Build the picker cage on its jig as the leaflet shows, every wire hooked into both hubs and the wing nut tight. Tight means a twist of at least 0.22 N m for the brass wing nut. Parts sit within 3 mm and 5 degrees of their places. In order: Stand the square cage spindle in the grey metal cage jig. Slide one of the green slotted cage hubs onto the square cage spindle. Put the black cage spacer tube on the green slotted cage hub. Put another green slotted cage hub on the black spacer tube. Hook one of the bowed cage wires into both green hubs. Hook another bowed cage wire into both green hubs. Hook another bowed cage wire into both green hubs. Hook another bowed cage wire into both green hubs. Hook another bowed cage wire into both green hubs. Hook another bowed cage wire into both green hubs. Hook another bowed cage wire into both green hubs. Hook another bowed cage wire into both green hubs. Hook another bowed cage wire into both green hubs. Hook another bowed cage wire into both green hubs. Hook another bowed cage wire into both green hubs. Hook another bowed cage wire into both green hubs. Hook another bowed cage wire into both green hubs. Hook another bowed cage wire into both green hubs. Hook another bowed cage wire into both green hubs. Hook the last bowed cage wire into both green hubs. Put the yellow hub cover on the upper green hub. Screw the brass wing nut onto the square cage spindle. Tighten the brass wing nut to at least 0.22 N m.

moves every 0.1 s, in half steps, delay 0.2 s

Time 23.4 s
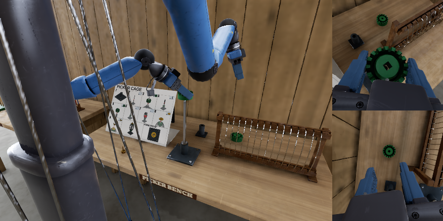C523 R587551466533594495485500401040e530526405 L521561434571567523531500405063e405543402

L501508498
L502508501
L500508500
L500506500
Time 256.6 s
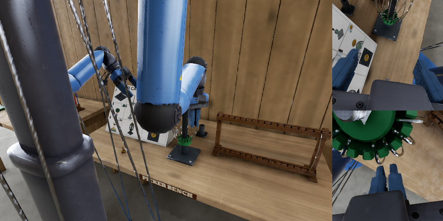C523 R526586411500600500595500532009e495537339 L464563451564574479469500405094e400539391

R556500473500512500500
R574506476500516500500
R584510478498518499500
R590514475498520499500
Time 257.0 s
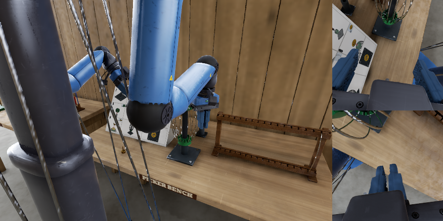C523 R536585405500600501597500525009e490537339 L464563451564574479469500405094e400539391

R592512474498520499500
R595508473499520497500
R595508473499520497500
R593510473498520499500
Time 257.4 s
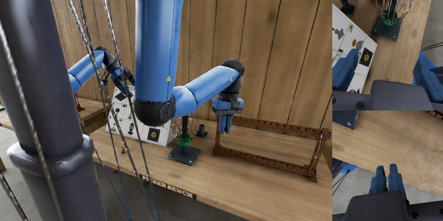C523 R555588400499600500599501511009e492539350 L464563451564574479469500405094e400539391

R593510473498520499500
R595512473499520497500
R595516473501520498500
R595516471501520498500
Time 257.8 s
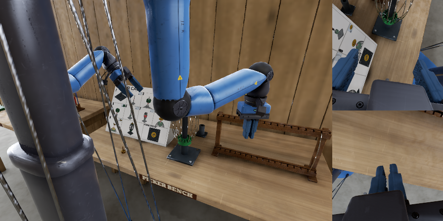C523 R576590394499600500600501495009e503540359 L464563451564574479469500405094e400539391

R594516469498522499500
R592516468498522499500
R592516470499520497500
R590514474499520497500
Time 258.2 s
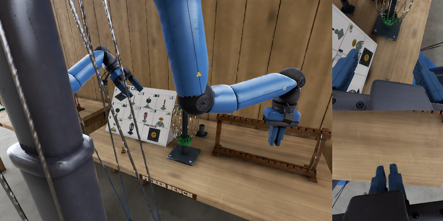C523 R597594387499600500598501479009e519539364 L464563451564574479469500405094e400539391

R588514473500520500500
R588514475500520500500
R582514479499518497500
R571514485499514497500
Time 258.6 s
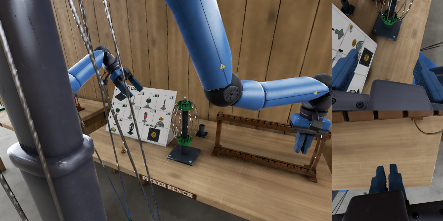C523 R617598380499600500593501464009e537534366 L464563451564574479469500405094e400539391

R553512497501510498500
R532512513
R518512520
R511508522
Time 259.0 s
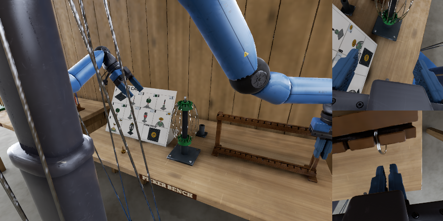C523 R631601378500600501589501455009e553525367 L464563451564574479469500405094e400539391

R508506518
R507506514500502500500
R506504511
R506502511
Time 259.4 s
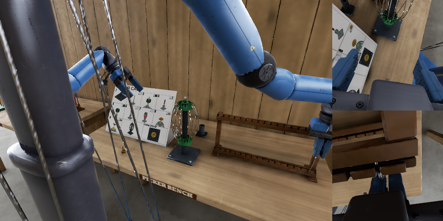C523 R633603383500600500589500455009e557522369 L464563451564574479469500405094e400539391

R503502508
R500500504
hold
R500498500
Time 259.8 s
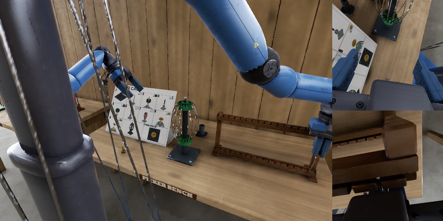C523 R634604385500600500589500455009e560520370 L464563451564574479469500405094e400539391

hold
hold
R500500500500500500491
hold
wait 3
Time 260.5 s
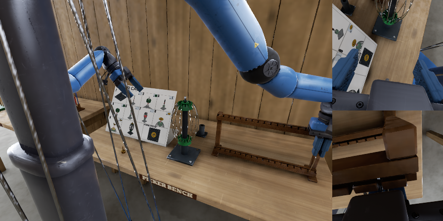C523 R634604385500600500589500455009e560520370 L464563451564574479469500405094e400539391

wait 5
R501498498
R501490498
R500482500
R500480500
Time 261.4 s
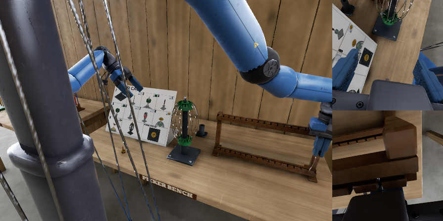C523 R634604385500600500589500455006e560520370 L464563451564574479469500405094e400539391

R498480499
R498482499
R498486499
R495486491
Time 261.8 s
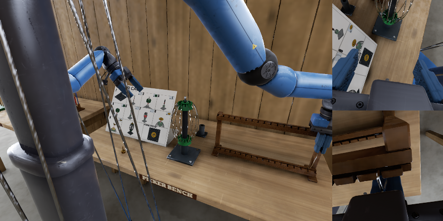C523 R635600385500600500589500455006e558521370 L464563451564574479469500405094e400539391

R488488480
R476490473500498500500
R462490472
R439490486500496500500
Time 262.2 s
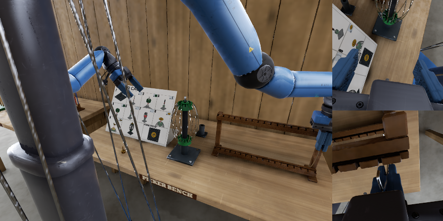C523 R633597382500600500589500455006e556523369 L464563451564574479469500405094e400539391

R420488507500492500500
R409486517499490502500
R406484519499490502500
R406484519500490500500
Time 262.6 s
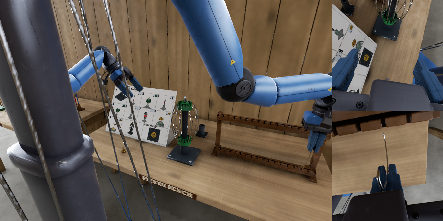C523 R621594380501600501591500458006e541532366 L464563451564574479469500405094e400539391

R408486519500490500500
R406488520499490502500
R404488520499492502500
R406488520501492503500
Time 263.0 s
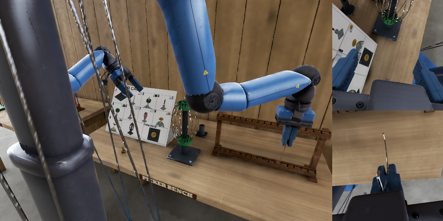C523 R600591384501600500594499465006e522538364 L464563451564574479469500405094e400539391

R408488521502490501500
R408488521500490500500
R405488522499490502500
R405488522501490503500
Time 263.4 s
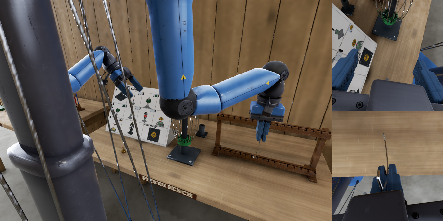C523 R579588388501600500596499472006e505540360 L464563451564574479469500405094e400539391

R410490520502492501500
R439494512502494501500
R476498506
R497500501499500502500
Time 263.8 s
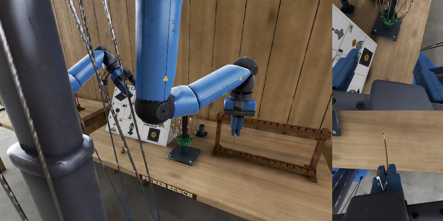C523 R558585393501600500598499478005e490539352 L464563451564574479469500405094e400539391

hold
hold
hold
R494498510
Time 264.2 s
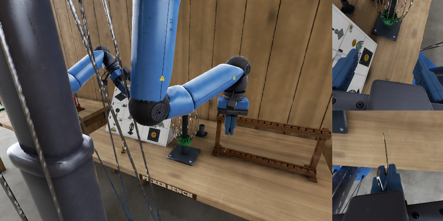C523 R555585393500600500598500480005e489539350 L464563451564574479469500405094e400539391

R487496523500498500500
R475494535500494500500
R463492543502494501500
R449492542502494501500
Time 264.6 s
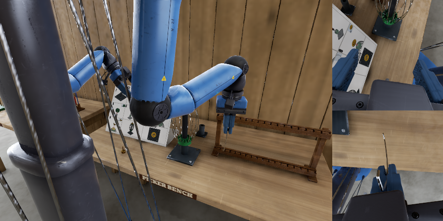C523 R554584396500600500598500480005e490539350 L464563451564574479469500405094e400539391

R438494538502492501500
R434496530500492500500
R434498521500492500500
R437498512501492503500
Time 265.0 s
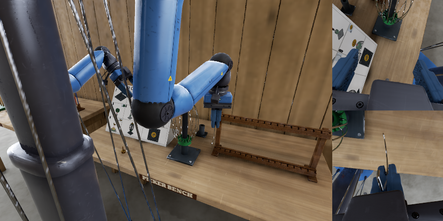C523 R543583405500600500599500485005e491538345 L464563451564574479469500405094e400539391

R443498503501494503500
R444498499501494503500
R449498499
R455498499500498500500
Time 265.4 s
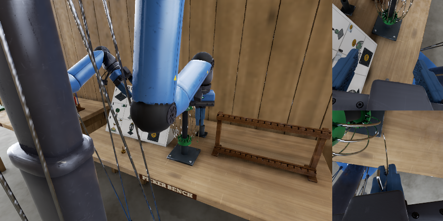C523 R529582408500600500600500491005e492537338 L464563451564574479469500405094e400539391

R462498502
R474500511
R487502523
R494502530
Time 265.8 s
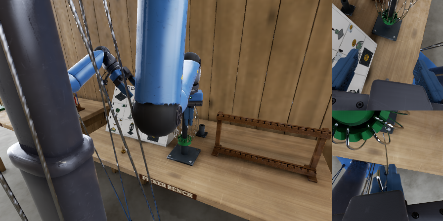C523 R519582408501600500600499493005e495536333 L464563451564574479469500405094e400539391

R499502530
R502502527
R502500522
R500498511
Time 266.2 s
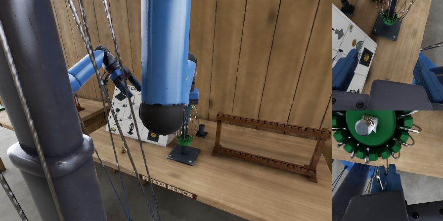C523 R517583414500600500600500493005e498537337 L464563451564574479469500405094e400539391

R501500503
R500500500
hold
R500500500
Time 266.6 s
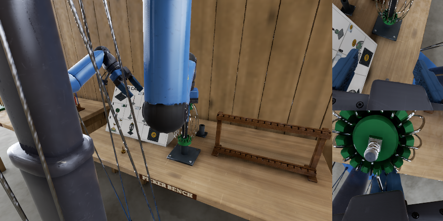C523 R517583417500600500600500493005e499538340 L464563451564574479469500405094e400539391

R502504501
R502506501501502498500
R502508501
R500510500
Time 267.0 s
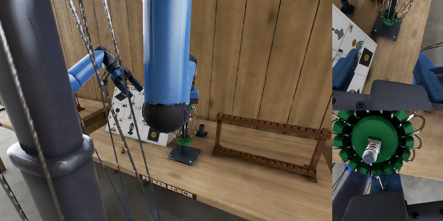C523 R518583417500600500600500493005e499538340 L464563451564574479469500405094e400539391

R499510502
R499510502
R499510502
R500510500
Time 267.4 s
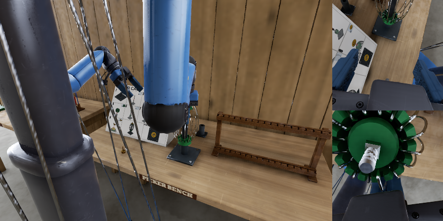C523 R518586417501600500600499492005e499538340 L464563451564574479469500405094e400539391

R500508500
R500506500
R500506500
R502506501
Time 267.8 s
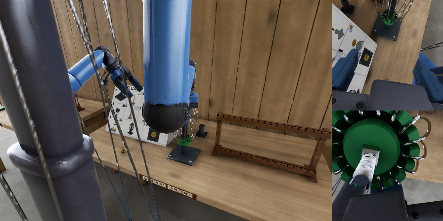C523 R518588417501600500600499492005e499538340 L464563451564574479469500405094e400539391

R502504501
R500502500
hold
hold
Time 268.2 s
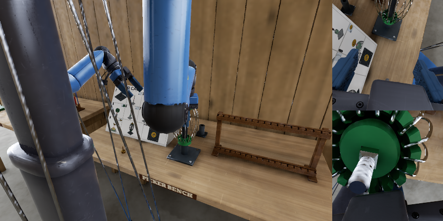C523 R518589417501600501600499492005e499538340 L464563451564574479469500405094e400539391

R500502500500500500515 L500496511500500500466
R500502500500500500504 L500490522500498500500
L500484539499494502500
L499478551499494502500
L499472562501492503500
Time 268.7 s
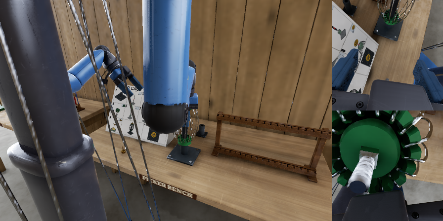C523 R518589417501600501600499492005e499538339 L464562454564574479469500405094e401540393

R500500500 L499468568501490503500
R499498491 L498466570499492502500
R499494480 L497466572499492502500
R497492475 L497466572502490501500
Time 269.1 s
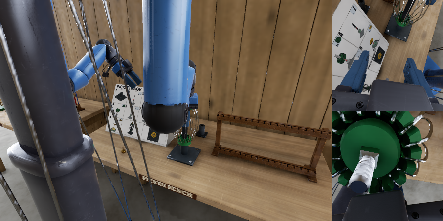C523 R518589417501600501600499492005e499538339 L464556467564575484475500403060e405540405

R498492473 L497468572502490501500
R499490471 L497474577501490503500
R499490471 L496480580501490503500
R500488474 L495486582499490502500
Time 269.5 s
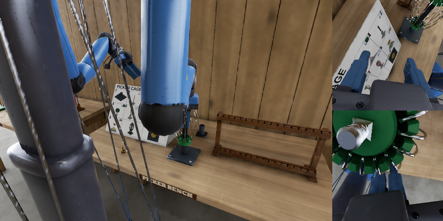C523 R517587412501600501600499492009e497537335 L463549483564576488482499402060e409539420

R499486476 L497490583499490502500
R498484478499498502500 L496492587502490501500
R499486482 L492492590502490501500
R499492491 L492492590501490503500
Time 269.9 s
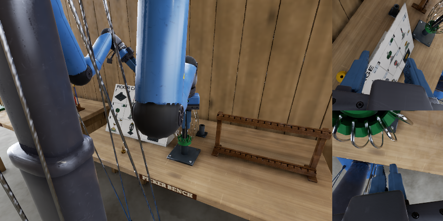C523 R517584406501600501600499492009e495535329 L462546501564577492489499401060e411534435

R499498497 L493492588501490503500
L492492590501490503500
L492494590501490503500
L493494588501490503500
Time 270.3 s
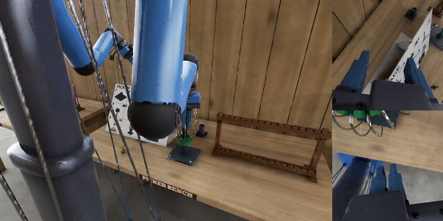C523 R517582404500600501600500493009e494534328 L461544521563577497496499400060e412527449

L493492583502490501500
L493492572504490501500
L492494557
L494496543502496501500
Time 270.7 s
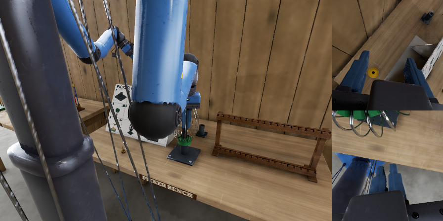C523 R517583404500600500600500493009e494534328 L459543541562578501503499400060e412516463

L497496529500496500500
L499498514
L500498504
hold
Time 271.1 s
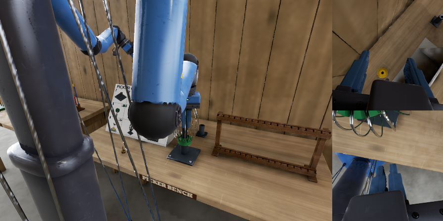C523 R517583404500600500600500493009e494534328 L458542551562578504507499400060e412509471

hold
hold
R502500501500496500540
R503502503500492500540
R503504503500486500540
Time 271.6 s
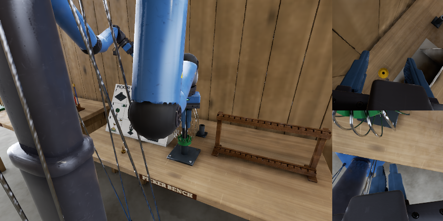C523 R517583404500600500600500493009e494534328 L458542552562578504508500400060e412509471

R505504504500480500540
R509504506500474500540
R510506508500470500535
R510506508500468500500
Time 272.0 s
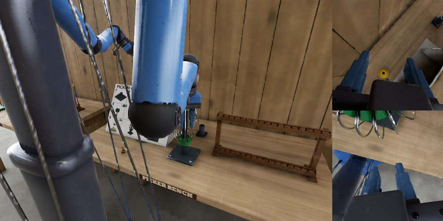C523 R518583405500600500600500504035e494534329 L458542552562578504508500400060e412509471

R510506508500466500500
R512506509500464500500
R512506509500464500500
R512506509500464500500
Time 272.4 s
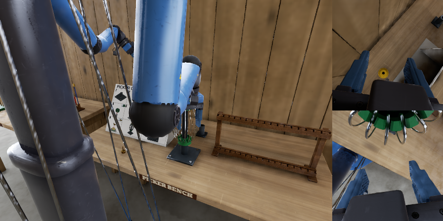C523 R520585407500600500596500528070e494535332 L458542552562578504508500400060e412509471

R514506508500466500500
R518506509501466498500
R521504513501466498500
R520504514500466500500
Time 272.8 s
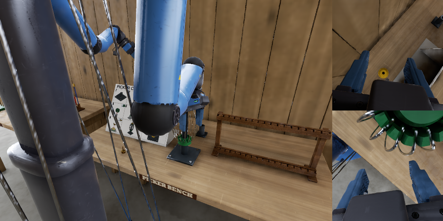C523 R523586409499600500584500554070e494536335 L458542552562578504508500400060e412509471

R520504514500468500500
R517504511500474500500
R514504508500480500500
R509502506500486500500
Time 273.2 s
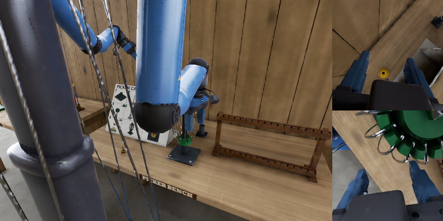C523 R527587412500600500567500574070e494537339 L458542552562578504508500400060e412509471

R505500504501490498500
hold
hold
R495500502
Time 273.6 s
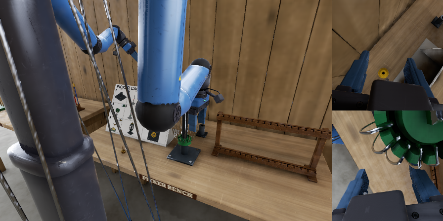C523 R530588413500600500558500582070e495538342 L458542552562578504507500400060e413509471

R489500506
R488500508
R490500504499502502500
R491500501499506502500
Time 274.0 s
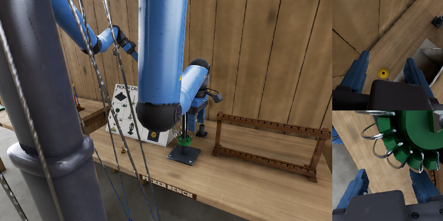C523 R528588414500600500558499582070e495538341 L458542552562578504507500400060e412509471

R492498499500510500500
R493498497500510500500
R494500498500510500500
R494500498500510500500
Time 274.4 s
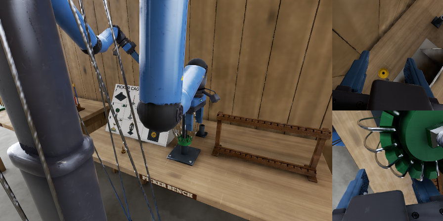C523 R526588415500600500561500579070e496538341 L458542552562578504507500400060e412509471

R495500496500508500500
R502500494
R509500493500498500500
R514498493500494500500
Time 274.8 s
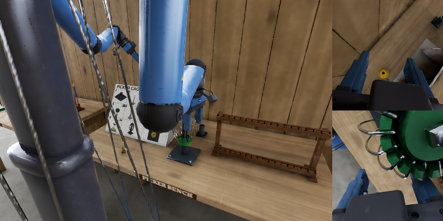C523 R525588414500600500567500575070e496538340 L458542552562578504507500400060e412509471

R516498493500490500500
R517500500500484500500
R517500507500480500500
R518500514500474500500
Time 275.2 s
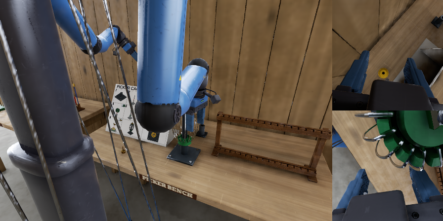C523 R528588412500600500563500577070e495538340 L458542552562578504507500400060e412509471

R521500517500468500500
R524500516501466498500
R524500516501464498500
R523498518500464500500
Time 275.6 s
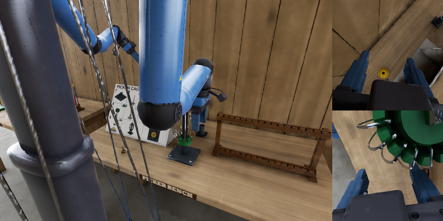C523 R532588415499600500547500588070e496539345 L458542552562578504508500400060e412509471

R520498521500464500500
R513500520500464500500
R510498523500466500500
R510498523500466500500
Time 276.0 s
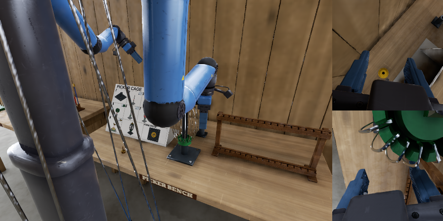C523 R537588419500600500520500598070e498540350 L458542552562578504508500400060e412509471

R510498523500468500500
R510500519500474500500
R507500514501478498500
R504500510501484498500
